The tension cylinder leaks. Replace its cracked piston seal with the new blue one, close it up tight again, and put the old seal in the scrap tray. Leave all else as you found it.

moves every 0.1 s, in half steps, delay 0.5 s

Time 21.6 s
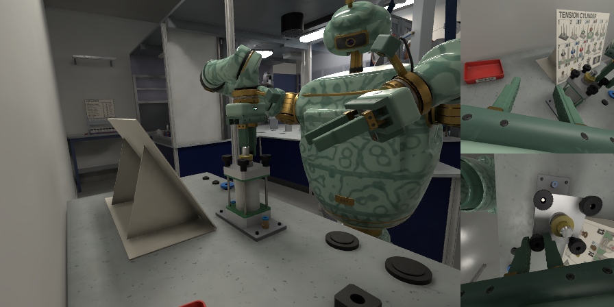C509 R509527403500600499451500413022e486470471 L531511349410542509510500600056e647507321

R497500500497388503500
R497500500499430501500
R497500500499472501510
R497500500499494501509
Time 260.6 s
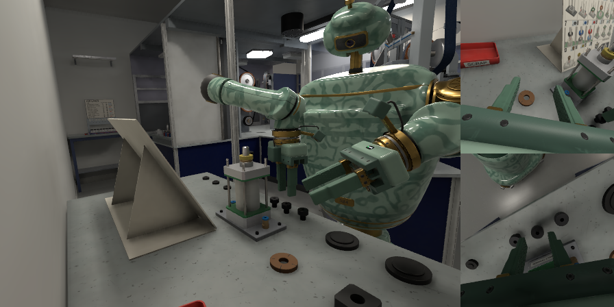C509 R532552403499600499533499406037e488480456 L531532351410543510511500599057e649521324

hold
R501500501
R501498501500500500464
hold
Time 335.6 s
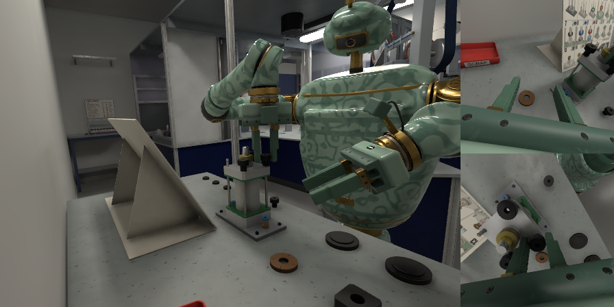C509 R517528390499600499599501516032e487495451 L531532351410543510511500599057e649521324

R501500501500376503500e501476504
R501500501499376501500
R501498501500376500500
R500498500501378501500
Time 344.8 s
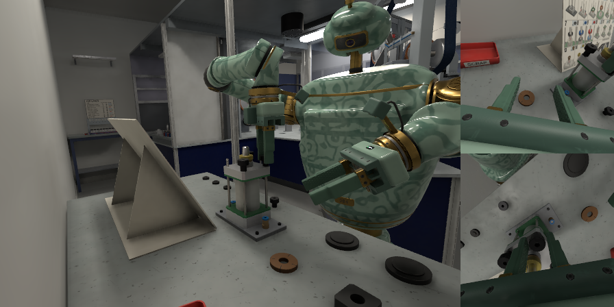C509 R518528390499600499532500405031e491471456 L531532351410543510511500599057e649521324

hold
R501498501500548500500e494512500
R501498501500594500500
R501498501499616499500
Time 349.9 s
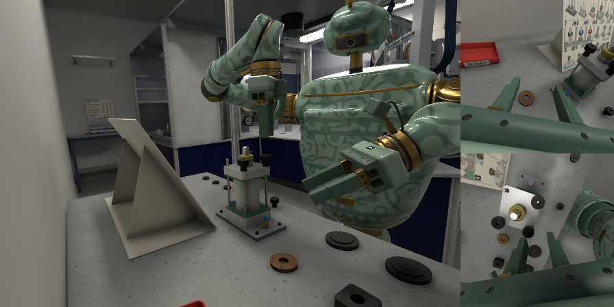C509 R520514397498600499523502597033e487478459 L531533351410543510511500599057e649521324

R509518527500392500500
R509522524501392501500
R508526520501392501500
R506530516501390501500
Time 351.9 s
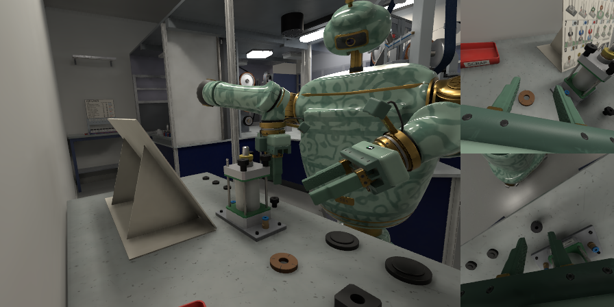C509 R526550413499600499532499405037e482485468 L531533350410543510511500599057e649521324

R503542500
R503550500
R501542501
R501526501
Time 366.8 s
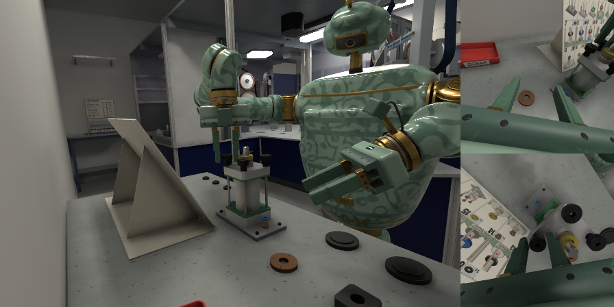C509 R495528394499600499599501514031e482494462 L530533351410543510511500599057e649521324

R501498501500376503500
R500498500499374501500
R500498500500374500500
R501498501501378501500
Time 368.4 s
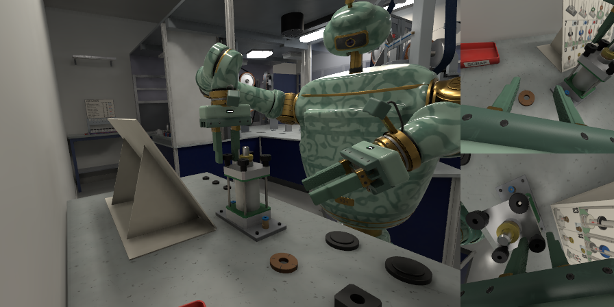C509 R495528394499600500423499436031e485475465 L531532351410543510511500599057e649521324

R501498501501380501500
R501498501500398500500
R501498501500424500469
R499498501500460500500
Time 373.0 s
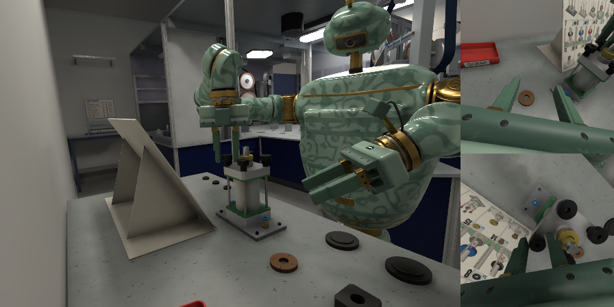C509 R495528394499600500600501490031e483495462 L530533351410543510511500599057e649521324

R500498500500374500500
R501498501501376501500e501484507
R501498501501376501500
R500498500500376500500
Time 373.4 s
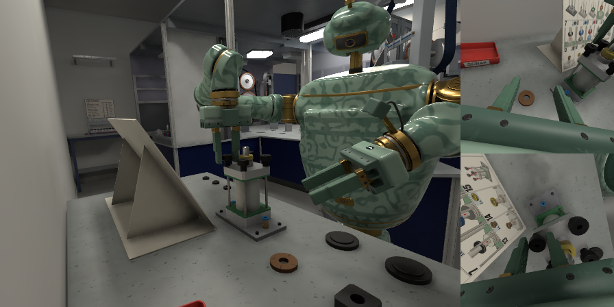C509 R495528394498600500589502545031e482491463 L531533351410543510511500599057e649521324

R500498500500376500500
R501498501499376501500
R501500501500376503500
R501498501501376501500
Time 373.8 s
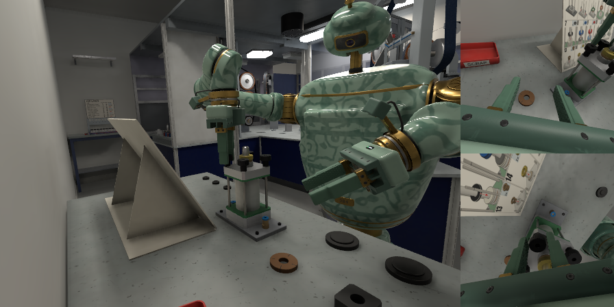C509 R495528394499600500520501598031e483486464 L531532351410543510511500599057e649521324

R501498501501374501500
R500498500500376500500
R500500500500376500500
R500498500500376500500
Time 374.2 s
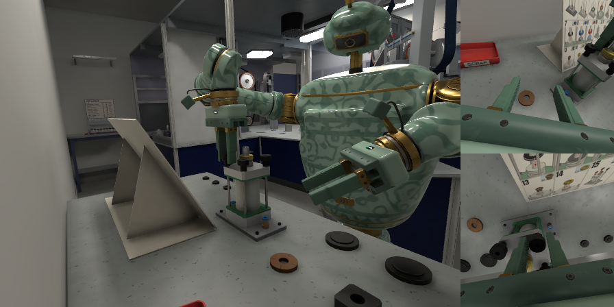C509 R495528394499600499428500570031e484481465 L531533351410543510511500599057e649521324

R501498501501376501500
R501498501501376501500
R501500501500376500500
R500498500500376500500
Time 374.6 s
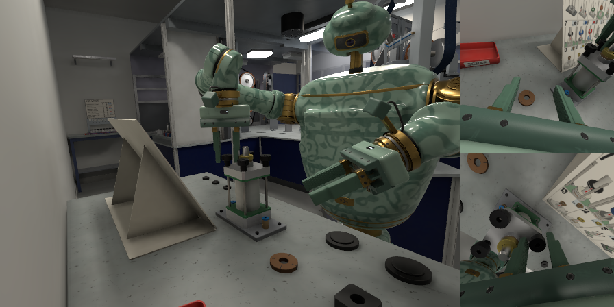C509 R495528394499600500401499487031e485477465 L531532351410543510511500599057e649521324

R501498501501376501500
R501498501501374501500
R501498501501380501500
R500500500500400500500
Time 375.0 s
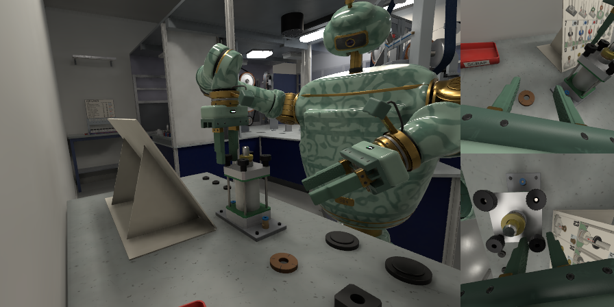C509 R496528394498600500448499414031e486474466 L531532351410543510511500599057e649521324

R500500500500426500469
R499498501501460501500
R501498501
R501498501500498500500
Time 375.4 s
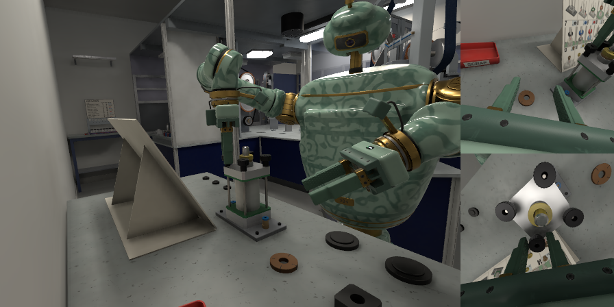C509 R496528395498600499534500406031e487472466 L531532351410543510511500599057e649521324

hold
hold
R501498501500548500500
R501498501500596500500
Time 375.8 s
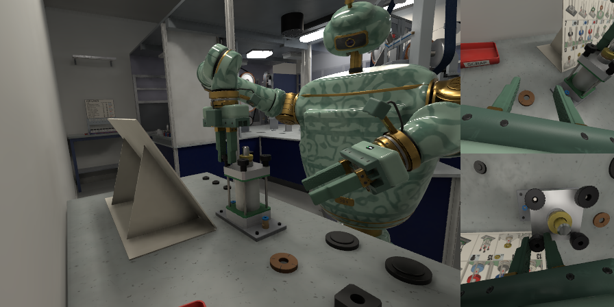C509 R495528395499600499572501431022e487471466 L531533351410543510511500599057e649521324

R501498501499618499500
R501498501499618499500
R501498501499620499500e492518500
R500498500499618499500
R500498500497622500500
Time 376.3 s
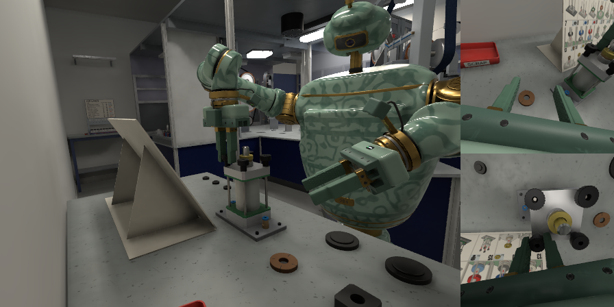C509 R495528395499600500555500416022e487472466 L530533351410543510511500599057e649521324

R500498500497620500500
R500498500497620500500
R500498500497618500500
R500498500497620500500
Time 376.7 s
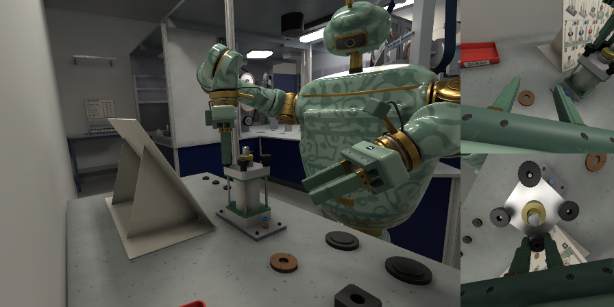C509 R495528395498600500484500401022e486473465 L531533351410543510511500599057e649521324

R500498500497620500500
R500498500497618500500
R500498500497618500500
R500498500497620500500
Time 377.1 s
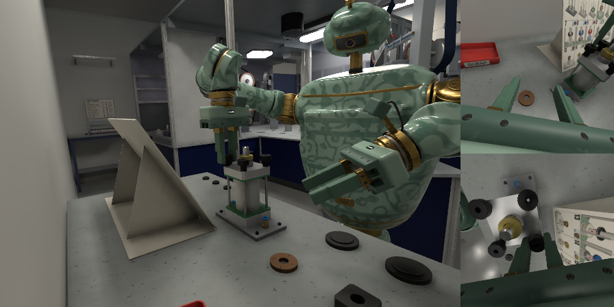C509 R495528395499600501414499449022e485476465 L531532351410543510511500599057e649521324

R500498500497622500500
R500498500499620499500e496524496
R500498500499620499500
R500498500499618499500
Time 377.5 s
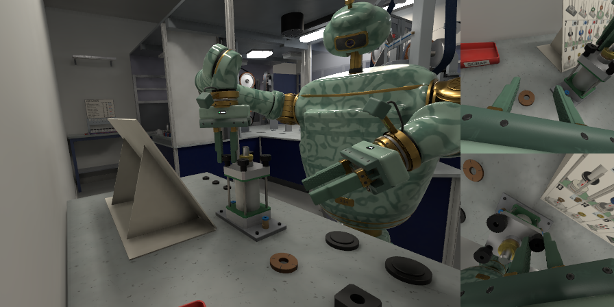C509 R495528395499600500409499541022e484480465 L531532351410543510511500599057e649521324

R500498500499622499500
R500498500499620499500
R500498500497620500500
R500498500497620500500
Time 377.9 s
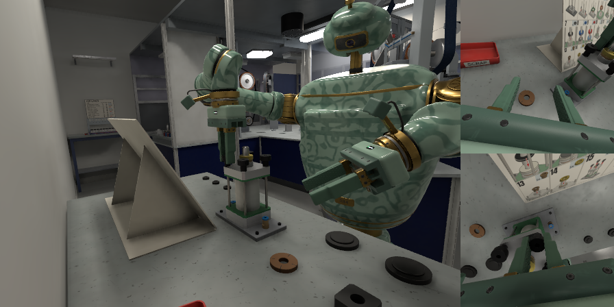C509 R495528395499600500473500596022e483484464 L531532350410543510511500599057e649521324

R500498500497620500500
R500498500497618500500e497532497
R500498500497612500500
R500498500497572500500
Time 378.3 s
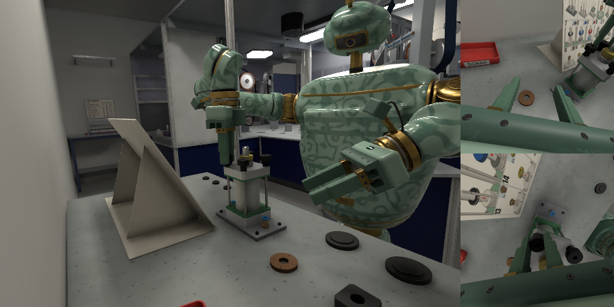C509 R495528394498600500555501583022e483488463 L531533351410543510511500599057e649521324

R501498501497528500510
R501498501499504499509
hold
R500500500
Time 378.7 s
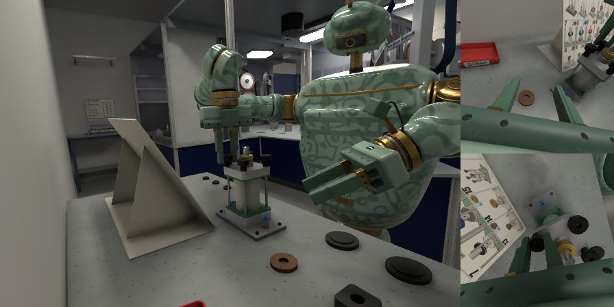C509 R495528394498600500599502512022e483494462 L531533350410543510511500599057e649521324

R500500500499492501500
R501500501499450501500
R501498501501406501500
R501498501501384501500
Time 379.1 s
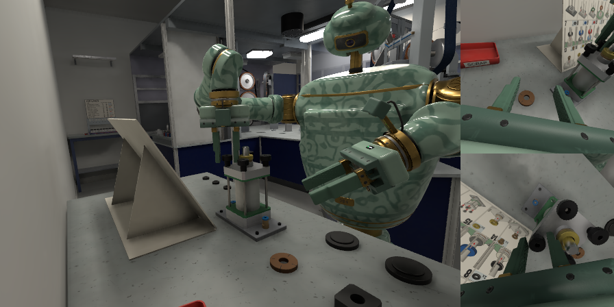C509 R495528395499600500600501490031e483495462 L531532351410543510511500599057e649521324

R501498501501378501500
R501498501500378500500
R500498500500376500500
R500498500499376501500
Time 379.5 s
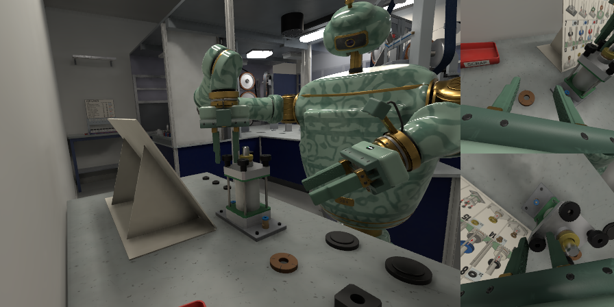C509 R495528395499600499599501514031e482493462 L530533351410543510511500599057e649521324

R500498500500376503500
R501498501501378501500
R501498501501378501500
R501500501500376500500
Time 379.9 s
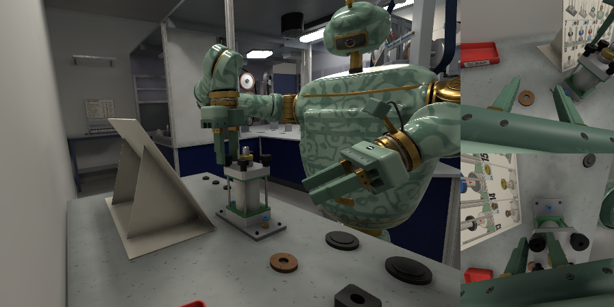C509 R495528395499600500553501585031e483487464 L531532351410543510511500599057e649521324

R500498500500378500500
R500498500500378500500
R500498500500376503500
R501500501500376503500
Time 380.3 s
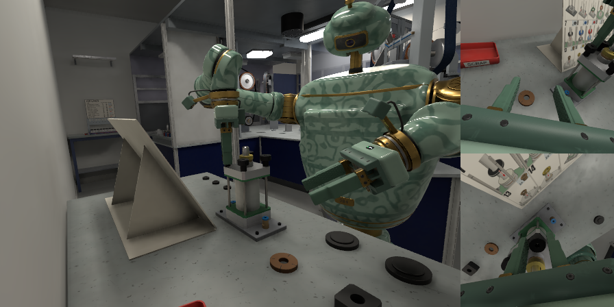C509 R495528394498600500479500598031e483483464 L531532351410543510511500599057e649521324

R501498501501378501500
R501498501500378500500
R500498500500378500500
R501500501501376501500
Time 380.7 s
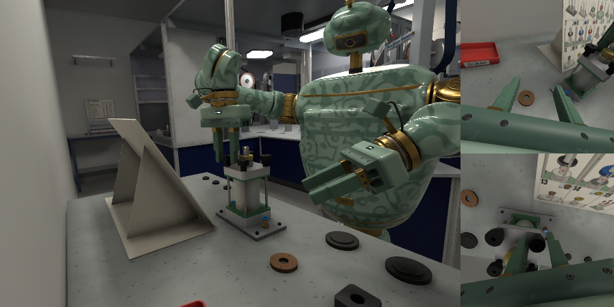C509 R495528394499600500411499545031e484479465 L530532351410543510511500599057e649521324

R500498500501376501500
R501498501501376501500
R500498500501384501500
R501498501500402500500
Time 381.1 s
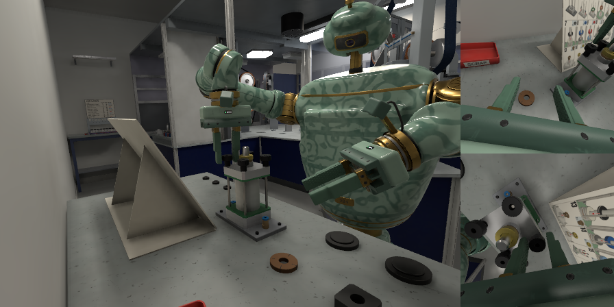C509 R495528394498600499409498459031e485476465 L531532351410543510511500599057e649521324

R501500501500426500469
R501500501500460500500
hold
R500498500500498500500
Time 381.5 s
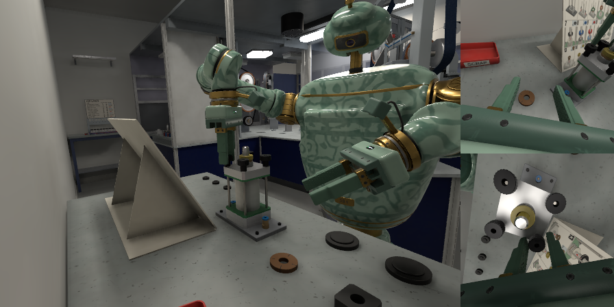C509 R495528394498600499484499401031e486473466 L531532351410543510511500599057e649521324

hold
hold
R500498500500548500500
R500498500500594500500e494514497
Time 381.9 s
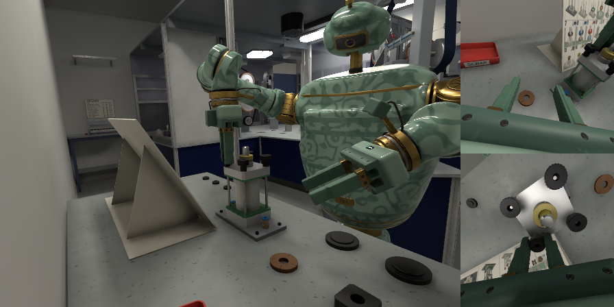C509 R495528395499600499529499404024e486472466 L530532351410543510511500599057e649521324

R500498500500614500500
R500498500499616499500
R500498500499616499500
R500498500499618499500
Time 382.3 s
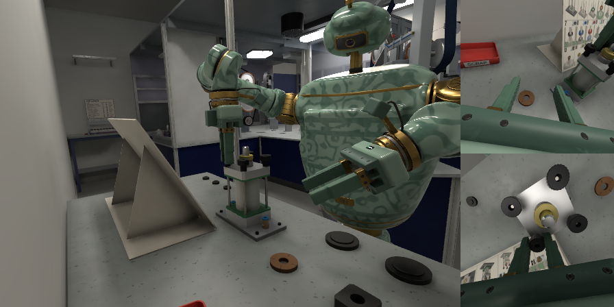C509 R495528395499600499517499402024e486472466 L531532351410543510511500599057e649521324

R500498500499616499500
R500498500497618500500
R500498500497618500500
R500498500497618500500
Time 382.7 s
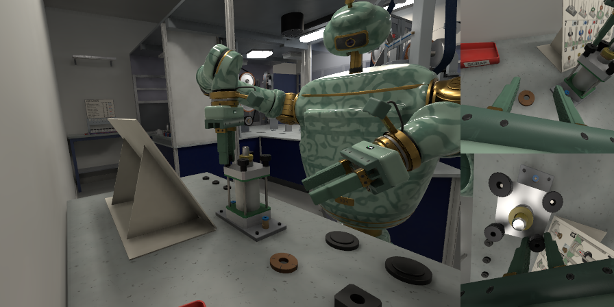C509 R495528395498600500438499421024e485475465 L531532351410543510511500599057e649521324

R500498500497618500500
R500498500499616499500
R500498500499616499500
R500498500499616499500
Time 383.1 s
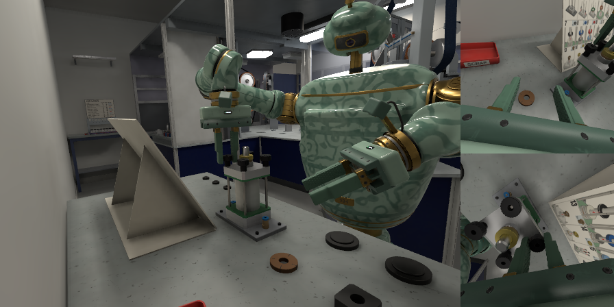C509 R495528395499600500400499493024e485478465 L531532351410543510511500599057e649521324

R500498500499616499500
R500498500497616500500e494528497
R500498500497616500500
R500498500499616499500
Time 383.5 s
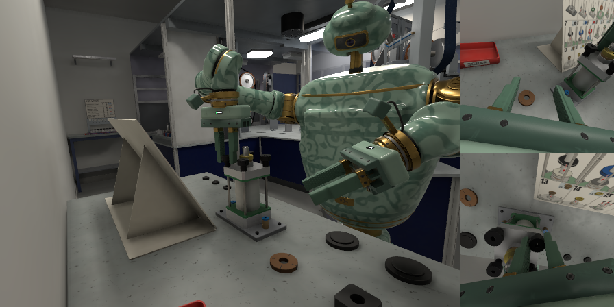C509 R495528395499600500429499570024e484481465 L531532351410543510511500599057e649521324

R501498501499618499500
R503498500499618499500
R503500500499618499500
R501500499499620499500
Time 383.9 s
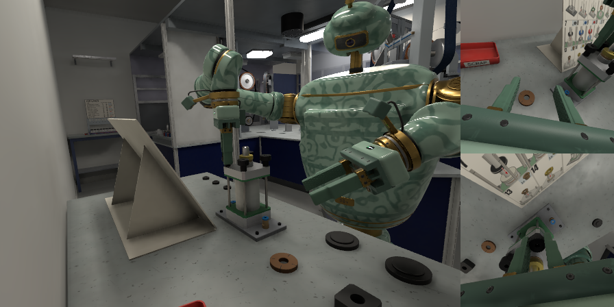C509 R495528395498600500505500600024e483485464 L531533350410543510511500599057e649521324

R501500499499622499500
R500500500500614500500
R500500500500574500500
hold
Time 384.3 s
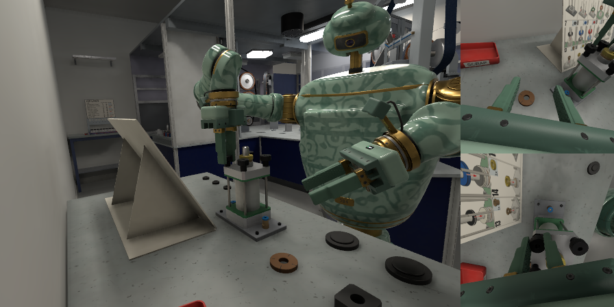C509 R495528395499600500577501564023e482490463 L530532351410543510511500599057e649521324

hold
R501500501500500500500
hold
R501500501500500500510
